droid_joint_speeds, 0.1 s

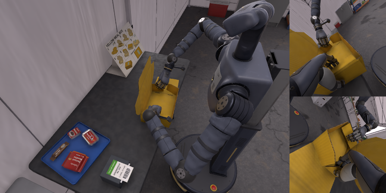R joints 75 70 -113 114 102 -20 -82, 423 -222 809, 41 5 -91, -13 99 0, 0, tips 14 39 124, 22 50 124, 2 51 126, -13 52 121, -27 52 109. L joints 25 35 -46 110 73 -67 -47, 392 52 815, 1 -13 -99, 4 99 -13, 55, tips 15 -16 125, 21 -86 125, 4 -87 125, -12 -82 121, -28 -81 110. Torso joints 699. Base. Camera 272 733 1759, 19 -65 -73, -97 -25 -3

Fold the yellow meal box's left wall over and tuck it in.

[-0.01, -0.06, 0.17, -0.18, 0.41, -0.42, -0.33, 1.00, 0.000, 0.000, 0.000, 0.000, 0.000, 0.000, 0.000, 0.000, 0.000, 0.000, 0.000, 0.000, 0.000, 0.000, 0.000, -0.01, 0.00, 0.00, 0.00, -0.01, 0.01, 0.00, 0.58, 0.000, 0.000, 0.000, 0.000, 0.000, 0.000, 0.000, 0.000, 0.000, 0.000, 0.000, 0.000, 0.000, 0.000, 0.000, 0.004, 0.000, 0.000, 0.00]
